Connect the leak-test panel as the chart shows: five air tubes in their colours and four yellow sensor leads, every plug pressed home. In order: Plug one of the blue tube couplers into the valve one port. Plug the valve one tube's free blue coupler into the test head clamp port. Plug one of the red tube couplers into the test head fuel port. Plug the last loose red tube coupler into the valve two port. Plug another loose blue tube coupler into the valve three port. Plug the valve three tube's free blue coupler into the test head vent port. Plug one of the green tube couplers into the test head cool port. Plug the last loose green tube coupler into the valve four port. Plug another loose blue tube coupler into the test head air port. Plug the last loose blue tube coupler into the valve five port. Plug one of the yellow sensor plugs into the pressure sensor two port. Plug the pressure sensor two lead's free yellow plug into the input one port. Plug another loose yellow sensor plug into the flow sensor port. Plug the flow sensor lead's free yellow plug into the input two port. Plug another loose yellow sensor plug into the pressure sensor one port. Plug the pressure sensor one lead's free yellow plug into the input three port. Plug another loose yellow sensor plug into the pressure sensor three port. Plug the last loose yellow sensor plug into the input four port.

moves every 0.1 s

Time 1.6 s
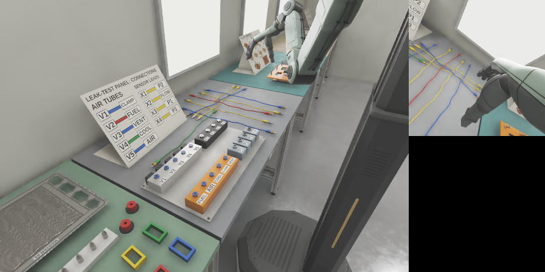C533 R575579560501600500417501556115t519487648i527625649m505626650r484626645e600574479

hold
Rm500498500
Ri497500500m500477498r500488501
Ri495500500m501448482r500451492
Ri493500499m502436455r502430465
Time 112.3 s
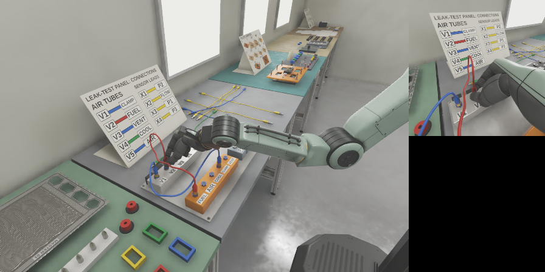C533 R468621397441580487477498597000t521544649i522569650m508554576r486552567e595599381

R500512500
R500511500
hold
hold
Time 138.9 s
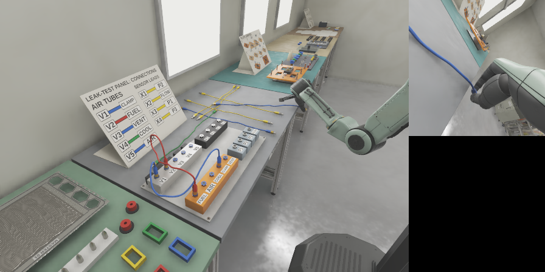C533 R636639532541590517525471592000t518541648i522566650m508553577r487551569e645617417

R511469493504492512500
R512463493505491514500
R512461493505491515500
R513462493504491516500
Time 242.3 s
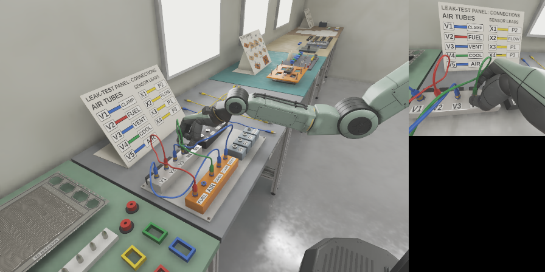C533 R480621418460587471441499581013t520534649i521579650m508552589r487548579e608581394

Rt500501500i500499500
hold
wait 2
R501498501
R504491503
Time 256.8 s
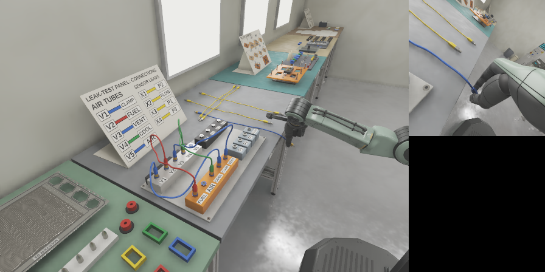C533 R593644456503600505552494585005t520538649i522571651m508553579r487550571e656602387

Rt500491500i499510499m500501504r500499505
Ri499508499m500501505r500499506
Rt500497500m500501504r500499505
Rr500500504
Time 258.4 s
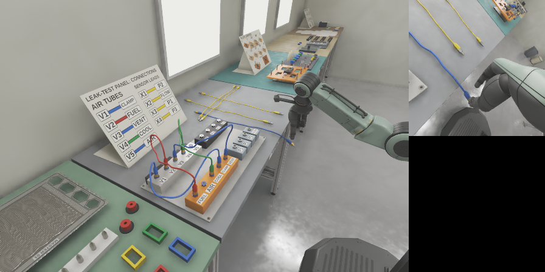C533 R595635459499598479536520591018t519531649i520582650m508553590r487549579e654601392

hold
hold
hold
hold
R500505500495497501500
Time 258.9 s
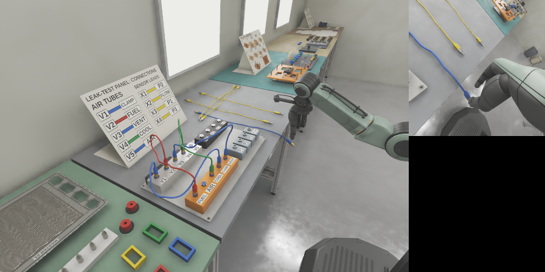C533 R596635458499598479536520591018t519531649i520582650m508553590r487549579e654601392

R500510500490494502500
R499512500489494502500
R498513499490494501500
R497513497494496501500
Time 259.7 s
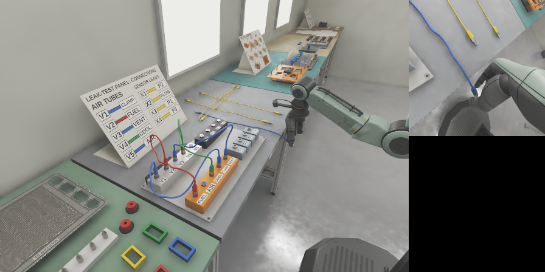C533 R594644456500593462527536589018t519531649i520582650m508553590r487549579e654601394

Rt500502500i500499500
Rt500506500i500496500
hold
Rt500505500i500496500
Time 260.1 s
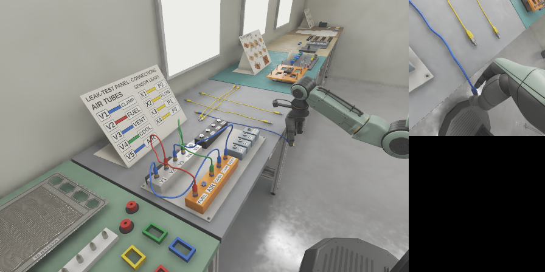C533 R594644456500593463527536589012t520535649i520579650m508553590r487549579e654601394

Rt500505500i501496500
Rt500504500i501496500
Rt500505500i501496500
Rt500505500i500496500
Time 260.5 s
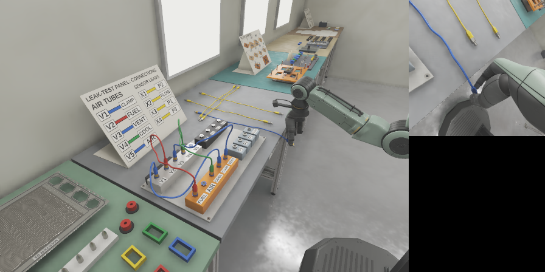C533 R594644456500593463527536589005t520540649i521575650m508553590r487549579e654601394

Rt500505500i500496500
Rt500505500i500496500
Rt500509497i501491497m500500498r500500499
Rt501519493i503482493m500499496r500500496
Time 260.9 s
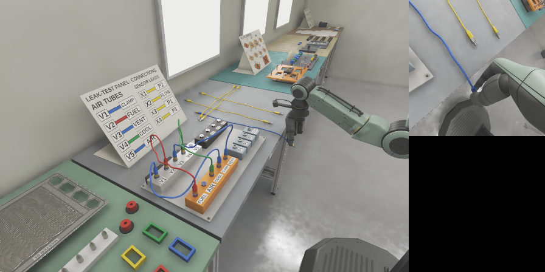C533 R594644456500593463527536589000t520543649i521572650m508553589r487549579e654601394

Rt503527488i505474489
Rm500500496r500500496
Rt503527489i504474489m500500496r500500497
Rt503525490m500500496r500500497
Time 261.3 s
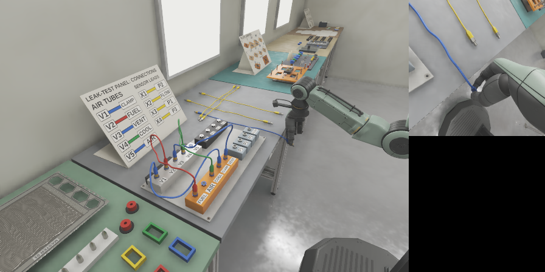C533 R594644456500593463527536589000t519546648i526571650m508552585r487549575e654601394

Rm500500496r500501497
hold
Rt505526489m500500496r500501497
hold
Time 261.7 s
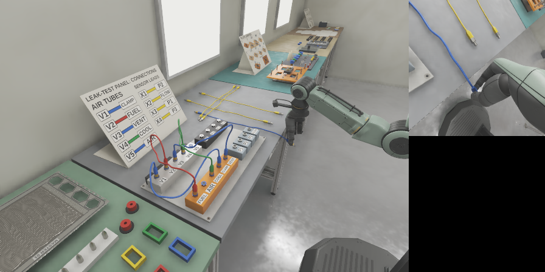C533 R594644456500593463527536589000t519545648i522571650m508553580r487550571e654601394

Rm500500497r500501497
hold
Rm500501498r500501498
R500499500500499501500
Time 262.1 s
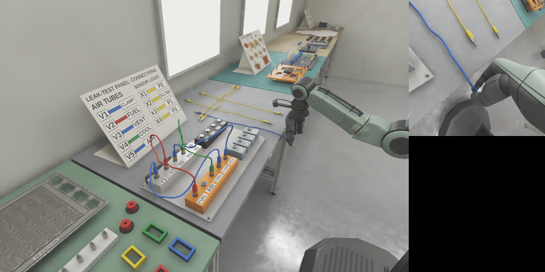C533 R594644456500593463527536589000t519545648i522571650m508553577r487551568e654601394

R501493499502496504500
R503487498504492506500
R504482496505489509500
R505479495506487511500
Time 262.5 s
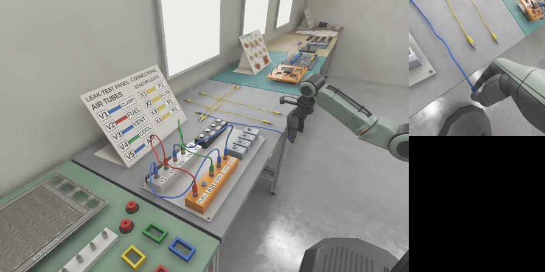C533 R595639456495594467513533593000t519545648i522571650m508553576r487551567e659602390

R505478496506487511500
R504478497505487512500
R504478497504487513500
R505478497503487513500
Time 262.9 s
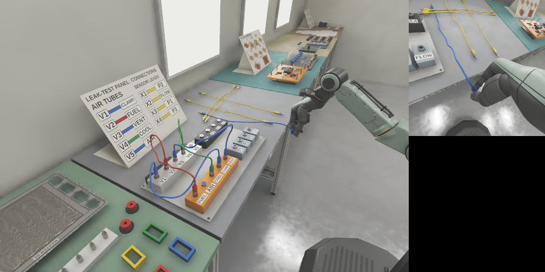C533 R596629454484595473488525596000t519545648i522571650m508553576r487551567e667603383

R506478497502488513500
R505478498502488513500
R505478498502487514500
R505478498500488514500
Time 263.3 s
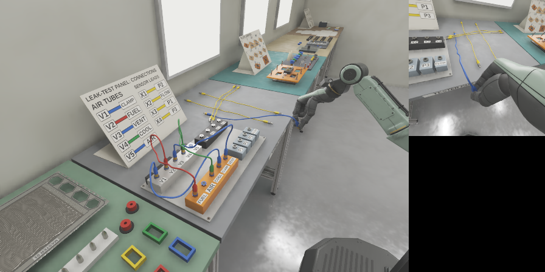C533 R598618453470592473465516592000t520545648i522571650m508553576r487551567e671603378

R505477498499488514500
R505477498499488514500
R505477499498488514500
R505477499496488514500
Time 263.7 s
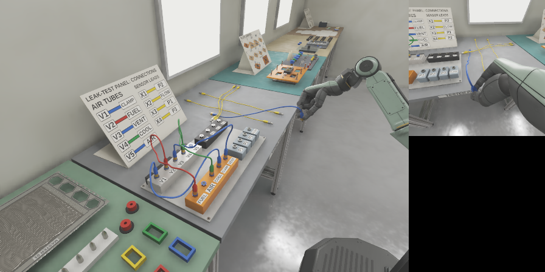C533 R600608452457583465446507584000t520546648i522571650m508553576r487551567e671603378

R505476498495488513500
R506473497496487513500
R507465494498487513500
R508458492499487512500
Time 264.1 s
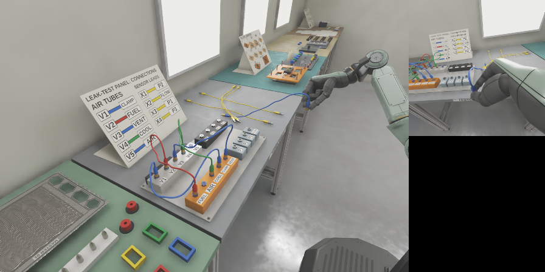C533 R602597450450573454432499573000t520546648i522571650m508553576r487551567e669603386

R509454489500487512500
R509451488501487512500
R509450488500487511500
R509450487499487511500
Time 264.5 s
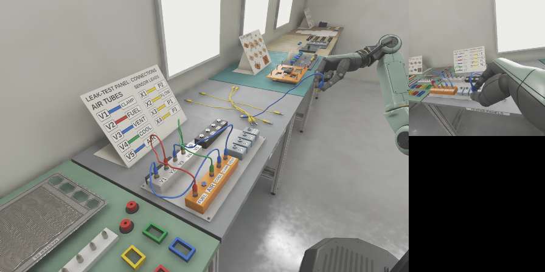C533 R606572444447564445420483557000t520546648i522571650m508553576r487551567e668602397

R508450487498487511500
R508450488497487511500
R508450488495488510500
R506452487494488509500
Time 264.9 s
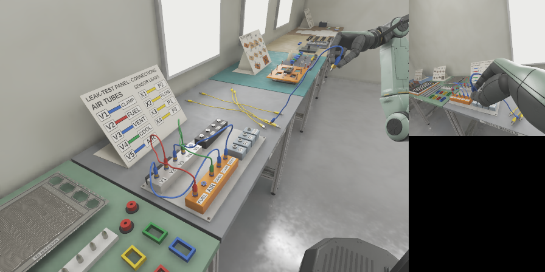C533 R610550438449554433414470542000t520546648i522571650m508553576r487551567e669598412

R499463482495488507500
R489479475495488503500
R478502470497490498500
R470521467500492494500
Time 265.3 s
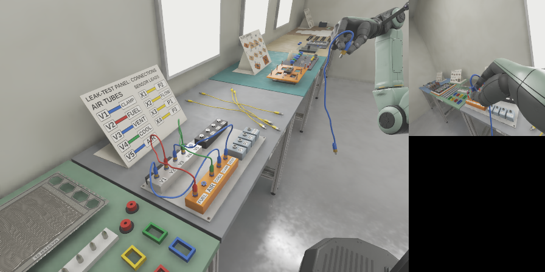C533 R608539429457548423410467530000t520546648i522571650m508553576r487551567e665597416

R468529466501494492500
R471528469501495492500
R483517482501497495500
hold
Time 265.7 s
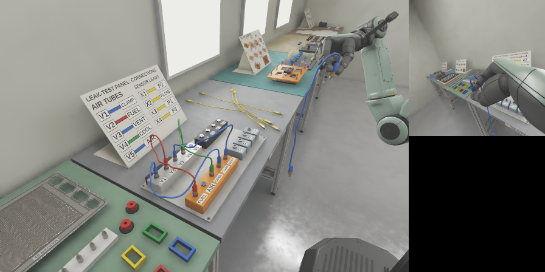C533 R596551415471553420405478520000t520546648i522571650m508553576r487551567e660599407

R500501501
hold
hold
hold
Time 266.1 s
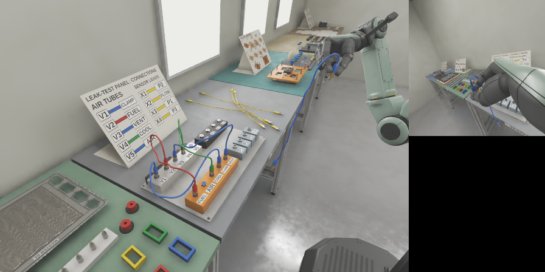C533 R595552415471553420405478520000t520546648i522571650m508553576r487551567e660599407

R499500500
R499500500
hold
hold
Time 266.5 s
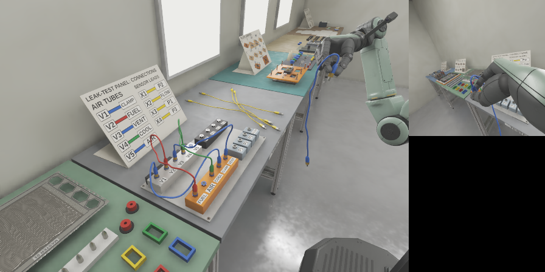C533 R595552415471553421405478520000t520546648i522571650m508553576r487551567e660599407

R486513486500497497500
R472527472501495493500
R468532466501494492500
R469531466501494492500
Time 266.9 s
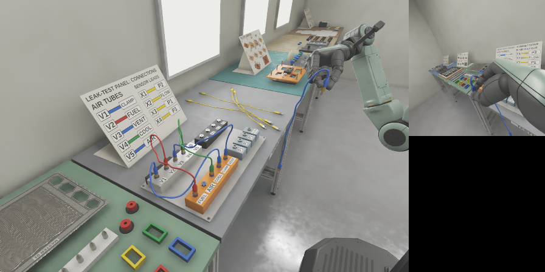C533 R587560407479555419402485515000t520546648i522571650m508553576r487551567e657601400

R469531467501495492500
R469530469501496493500
R468528468501500494500
R467526467500506495500
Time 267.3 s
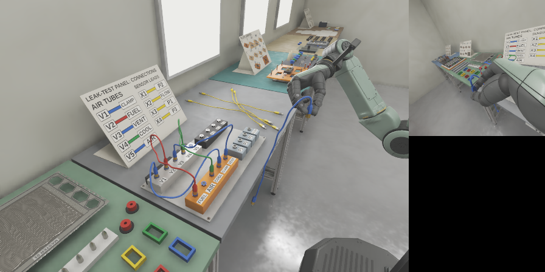C533 R572575391493557418400498507000t520546648i522571650m508553576r487551567e655601394

R469521469500513497500
R471516471500517499500
R473513474501519500500
R474513476501520501500
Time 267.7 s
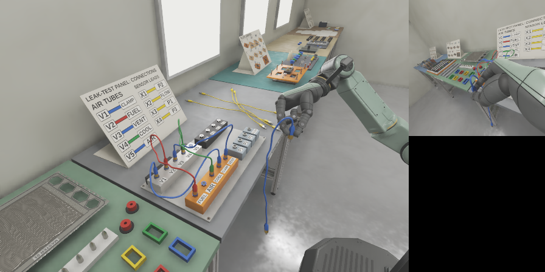C533 R557583379478558421404502528000t520546648i522571650m508553576r487551567e662603384

R475512477500520501500
R476512477500519501500
R477511478500518501500
R478510478500518501500
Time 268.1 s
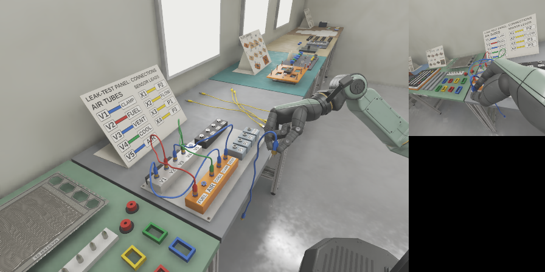C533 R545588369457558431415502553000t520546648i522571650m508553576r487551567e669603380

R478509480500518501500
R479509484500517501500
R480509488500517500500
R482510493500518499500
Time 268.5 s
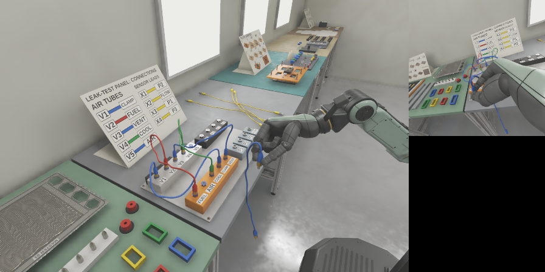C533 R535593363441558444432502574000t520546648i522571650m508553576r487551567e667603380

R483510498501519499500
R485509502501519499500
R486508504500519498500
R487509505500518498500
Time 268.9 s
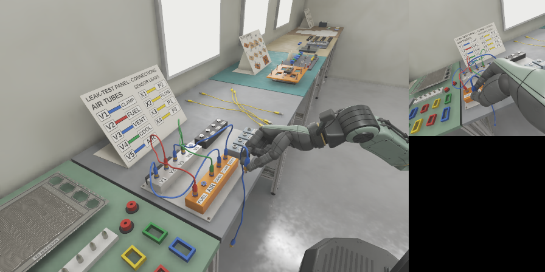C533 R528597364429560463456503590000t520546648i522571650m508553576r487551567e660603377

R487510505500518498500
R486510504499519498500
R486509504499519498500
R486508504500518498500
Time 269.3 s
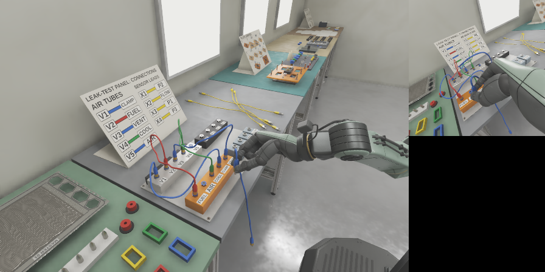C533 R521602367422561484484505599000t520546648i522571650m508553576r487551567e649601373

R486508504500518498500
R486509504499518498500
R486509504499518498500
R486509504499517498500
